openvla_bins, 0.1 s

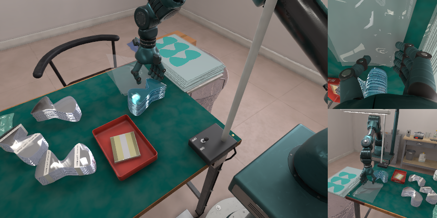R -72 -130 859, -8 73 67, 81 -34 47, 56, tips 0 -38 145, 35 36 147, 12 37 147, -12 36 147, -35 36 146. Camera 559, -1 -70 -72

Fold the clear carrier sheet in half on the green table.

125 118 126 128 128 128 115 128 128 128 128 128 128 128 128 128 128 128 128 128 128 128
